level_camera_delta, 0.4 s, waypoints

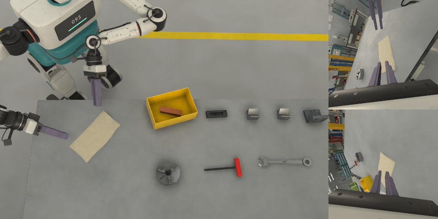R -311 1216 379, 76 64 -7, -55 71 44, 15. L -187 1219 529, 8 57 -82, -56 70 44, 15. Camera 1306, 8 92 38, 100 -8 0

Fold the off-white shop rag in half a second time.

R492470501500500500500 L499471508500500500500
